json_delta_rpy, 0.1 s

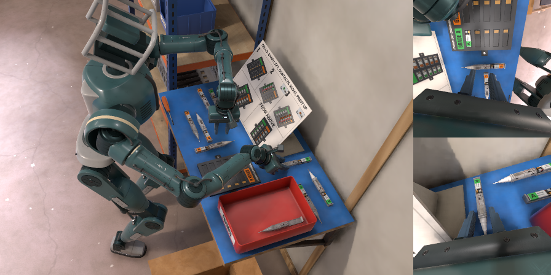R 671 -66 21, 73 29 -62, 38 -93 0, 31. L 408 -29 143, 0 0 -100, -99 -17 0, 30. Base. Camera 364 -1040 1378, -1 62 -79, 99 8 6

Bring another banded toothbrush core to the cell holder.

{"right": {"position": {"x": 1.1, "y": 0.2, "z": -0.6}}}
